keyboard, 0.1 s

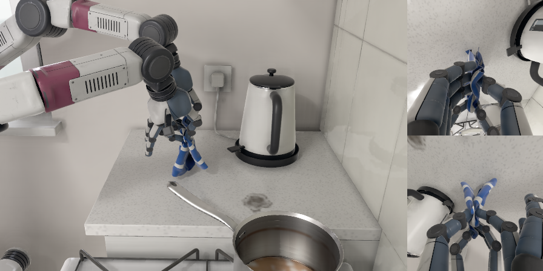R -48 380 831, 23 88 42, -96 27 -3, 3, tips 0 -13 144, 23 86 141, 0 8 145, -23 86 141. L -46 379 905, 24 97 -1, 97 -24 5, 1, tips 0 9 143, 23 -7 145, 0 -10 146, -23 -6 145. Camera 1416, 0 41 91, 100 0 0

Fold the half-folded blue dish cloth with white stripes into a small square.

R> x3 L> x1
